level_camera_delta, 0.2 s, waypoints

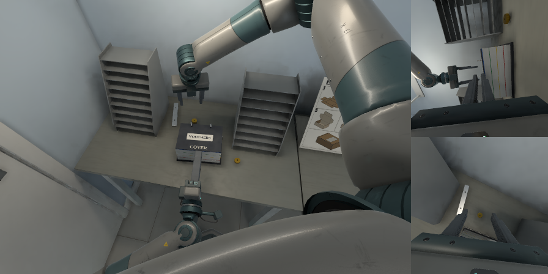R -61 579 575, -5 95 31, 99 1 13, 71. L -26 606 326, 9 0 100, 0 100 0, 11. Base. Camera 717, 0 83 56, 100 0 0

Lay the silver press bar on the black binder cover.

R480510510486514500507 L499500500 B500500500
